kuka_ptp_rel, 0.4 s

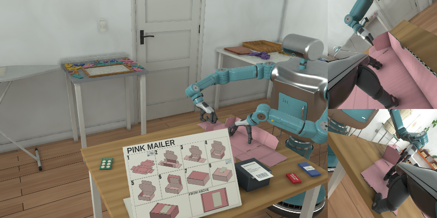R joints 95 38 -85 54 128 -83 -94, 602 -234 -1, -2 11 -99, -25 96 11, 27, tips 16 18 106, 16 76 107, 6 43 74. L joints 81 22 -62 85 79 -69 -24, 582 13 15, 1 -2 -100, -23 97 -2, 96, tips 16 9 122, 21 -105 125, 5 -105 125. Torso joints 148. Base. Camera 1658 996 801, -47 -78 -41, -86 51 1

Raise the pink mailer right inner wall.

R: PTP_REL {A1 -3.23, A2 10.98, A3 2.60, A4 18.18, A5 -0.79, A6 15.78, A7 -2.98}
R: GRIP(24.5)
L: PTP_REL {A1 -0.15, A2 -0.03, A3 -0.05, A4 -0.16, A5 -0.01, A6 0.12, A7 -0.16}
L: GRIP(95.8)
L: SET_middle({middle_x -0.6, middle_y -1.0, middle_z 0.3})
SET_torso({t1 1.1})
